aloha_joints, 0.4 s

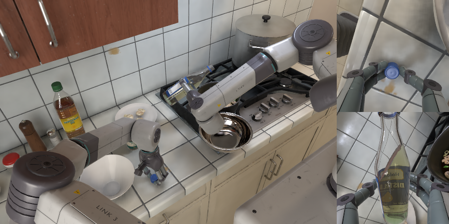R joints 115 23 -125 107 -163 89 87, 675 -158 1116, 96 -28 -7, -21 -51 -83, 57, tips 0 -36 145, 12 38 147, -12 38 147. L joints 110 31 -127 94 -77 62 78, 498 124 927, -1 0 -100, 92 39 -1, 21, tips 0 20 144, 12 -18 146, -12 -20 146. Torso joints 304. Camera -12 345 1724, 65 -38 -66, -54 -84 -5
[1.914, 0.545, -2.212, 1.634, -1.338, 1.076, 1.354, 0.17, 0.000, 0.020, 0.144, 0.012, -0.018, 0.146, -0.012, -0.020, 0.146, 2.012, 0.401, -2.185, 1.867, -2.849, 1.549, 1.515, 0.45, 0.000, -0.036, 0.145, 0.012, 0.038, 0.147, -0.012, 0.038, 0.147, 0.304]

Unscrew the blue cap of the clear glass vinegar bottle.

[1.906, 0.542, -2.216, 1.629, -1.342, 1.070, 1.355, 0.21, 0.000, 0.022, 0.145, 0.012, -0.021, 0.146, -0.012, -0.023, 0.146, 2.022, 0.364, -2.240, 1.860, -2.863, 1.550, 1.812, 0.33, 0.000, -0.005, 0.135, 0.012, 0.010, 0.140, -0.012, 0.010, 0.140, 0.307]
